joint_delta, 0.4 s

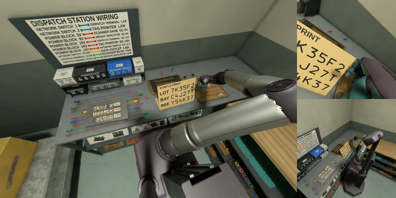R joints 100 39 48 99 4 30 -59, 364 -412 193, 0 -1 -100, 99 -16 1, 25, tips 15 19 124, 15 75 125, 6 44 74, -10 41 65, -22 39 60. Torso joints 757. Base. Camera 8 129 771, 54 -18 -82, -32 -95 0

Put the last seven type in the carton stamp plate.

R295535196314480439825499t500500500i500500500m500500500r500500500l501500499 B500500500
